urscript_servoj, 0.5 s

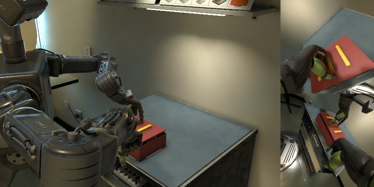R joints 107 68 -118 138 84 -40 1, 322 -144 105, 1 0 -100, 37 93 0, 24, tips 15 20 124, 15 74 125, 7 44 74, -10 40 66, -22 39 60. L joints 79 27 -87 127 50 -115 121, 396 87 103, -1 -2 -100, -87 -49 2, 58, tips 15 2 124, 15 -98 126, 7 -45 63, -11 -42 56, -22 -42 51. Torso joints 380. Base. Camera 202 -884 640, 21 90 -38, 97 -24 -2
servoj([1.8624, 1.1785, -2.0619, 2.4017, 1.4636, -0.6909, 0.0198]) # right
rq_move(191) # right
set_thumb([0.015, 0.020, 0.124]) # right
set_index([0.015, 0.074, 0.125]) # right
set_middle([0.007, 0.044, 0.074]) # right
set_ring([-0.010, 0.040, 0.066]) # right
set_little([-0.022, 0.039, 0.060]) # right
servoj([1.3751, 0.4659, -1.5208, 2.2133, 0.8751, -2.0080, 2.1165]) # left
rq_move(100) # left
set_thumb([0.015, 0.002, 0.124]) # left
set_index([0.015, -0.098, 0.126]) # left
set_middle([0.007, -0.045, 0.063]) # left
set_ring([-0.011, -0.042, 0.056]) # left
set_little([-0.022, -0.042, 0.051]) # left
set_torso([0.380])
set_base([0.000, 0.000, 0.0000])

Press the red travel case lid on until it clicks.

rq_move(193) # right
set_thumb([0.015, 0.019, 0.124]) # right
set_little([-0.021, 0.039, 0.059]) # right
servoj([1.4330, 0.4535, -1.6005, 2.2247, 0.8895, -1.9829, 2.1823]) # left
rq_move(140) # left
set_thumb([0.015, -0.013, 0.125]) # left
set_index([0.015, -0.084, 0.128]) # left
set_little([-0.021, -0.042, 0.052]) # left
set_base([0.000, 0.000, 0.0002])
